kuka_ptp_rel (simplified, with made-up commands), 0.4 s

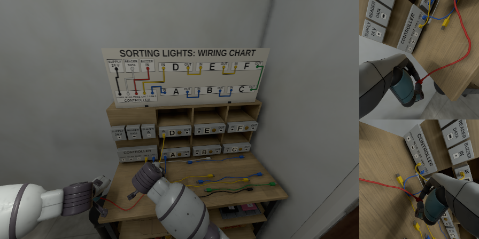R joints 41 5 -50 108 -16 -98 15, 623 82 71, 19 -43 -88, 93 36 2, 0, tips 24 47 133, 26 76 135, 9 55 84. L joints 78 75 -96 128 16 -72 58, 539 402 56, 5 47 -88, -99 12 1, 0, tips 24 -43 133, 27 -71 135, 9 -55 81. Torso joints 537. Base. Head 0 29. Camera 159 0 692, 88 0 -48, 0 -100 0

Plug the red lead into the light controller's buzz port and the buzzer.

R: PTP_REL {A1 -0.72, A2 -1.06, A3 -0.72, A4 -0.50, A5 -5.63, A6 -2.42, A7 5.20}
R: GRIP(0.5)
L: PTP_REL {A1 0.27, A2 -0.42, A3 -0.30, A4 -1.91, A5 -0.20, A6 9.28, A7 -8.34}
L: GRIP(0.5)
L: SET_thumb({thumb_x 0.6, thumb_y -2.0, thumb_z -0.8})
L: SET_index({index_x 0.1, index_y 1.3, index_z 0.0})
SET_torso({t1 3.2})
